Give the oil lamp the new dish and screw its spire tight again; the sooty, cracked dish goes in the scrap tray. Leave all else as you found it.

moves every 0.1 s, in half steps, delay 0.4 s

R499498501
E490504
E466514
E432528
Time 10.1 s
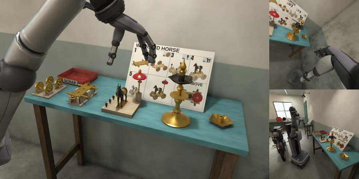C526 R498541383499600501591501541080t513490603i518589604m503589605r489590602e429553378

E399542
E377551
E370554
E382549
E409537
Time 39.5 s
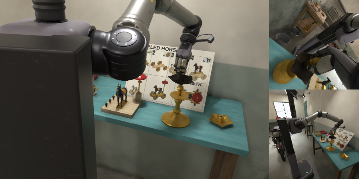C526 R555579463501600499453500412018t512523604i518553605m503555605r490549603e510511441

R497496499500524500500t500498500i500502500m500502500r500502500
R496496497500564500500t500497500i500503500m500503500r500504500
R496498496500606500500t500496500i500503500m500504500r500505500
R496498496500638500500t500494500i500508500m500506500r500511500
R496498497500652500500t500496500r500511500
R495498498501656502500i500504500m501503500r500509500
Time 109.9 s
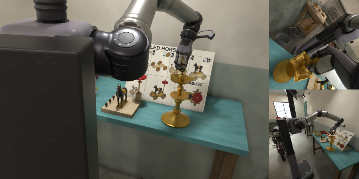C526 R555576463501600500453500412018t513524604i517553605m503555605r490549602e511510439

R498502496
R496504497
R496504497
R497504499
R497504499
R499504498
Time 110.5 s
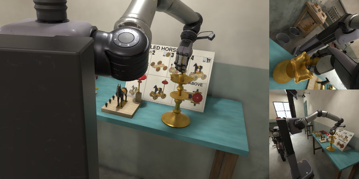C526 R555577462501600500452500412018t513524604i517553605m503555605r490549602e511510440

hold
hold
hold
hold
R496496497500506500500
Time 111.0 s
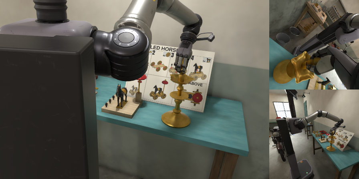C526 R555578462501600500452500412018t513524604i517554605m503555605r490549602e511511440

R496496497500518500500
R496496497502560499500
R496496495502602499500
R494496496502638499500t501513497i500492498m501494497
R494498496500652500500
R493498499501658502500
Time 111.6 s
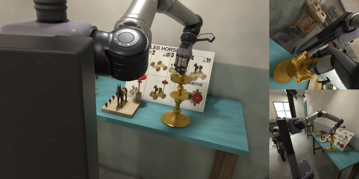C526 R555578462501600499448500415018t513524604i518553605m503555605r490549602e512511440

R493498499501658502500e497446470
R494498501501658502500
R494498501500658500500
R495498503500658500500
R495496504500658500500t503514496i499493498m500494498
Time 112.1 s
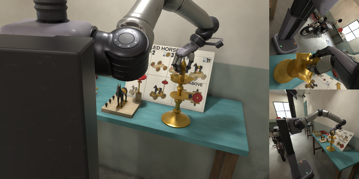C526 R552579461501600499400501493018t512523604i518553605m504555605r490549602e517504435

R497496504500658500500
R497496504501658502500
R499498503500658500500e397470477
R501498502502656499500e426454454
R501498502502650499500e467440436
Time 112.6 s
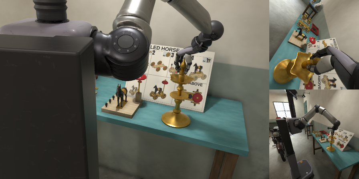C526 R550579463500600499450501586018t513523604i518553605m504555604r490549602e504494431

R503498501500642500500
R504498503500636500500e548448439
R505496502499638498500
R504496500499642498500e551496495
R504498500498650501500
